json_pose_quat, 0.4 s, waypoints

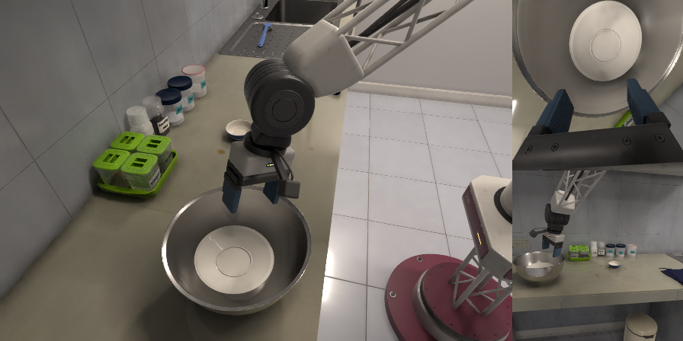R 756 431 172, 18 22 -96, 68 68 28, 76. Camera 638 800 592, 21 -71 -68, -97 -26 -2
{"arm": {"position": [0.756, 0.431, 0.172], "rotation": [0.040, 0.377, 0.915, 0.139], "gripper": 0.076}}

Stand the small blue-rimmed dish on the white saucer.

{"arm": {"position": [0.790, 0.340, 0.165], "rotation": [0.026, 0.574, 0.806, 0.144]}}
